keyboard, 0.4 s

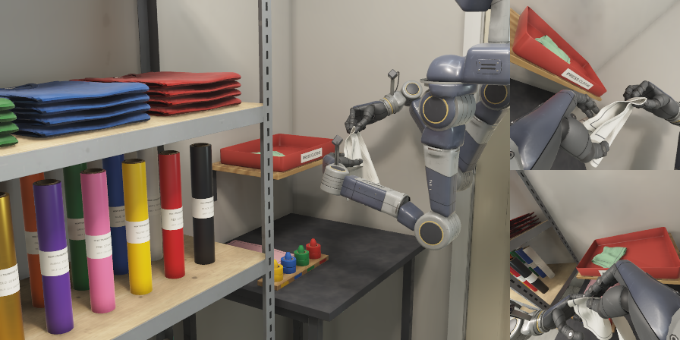R 296 318 1936, -46 53 -71, -84 0 55, 0, tips 14 37 125, 24 48 125, 5 50 127, -10 43 56, -22 42 51. L 282 405 1886, 73 4 68, 68 1 -73, 51, tips 15 -14 124, 24 -80 125, 6 -80 125, -10 -40 66, -22 -39 60. Base. Camera 1490, 0 22 97, 100 2 0

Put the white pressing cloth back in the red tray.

L> x12 thumb 0 -7 0 index 0 8 0 middle 0 6 0
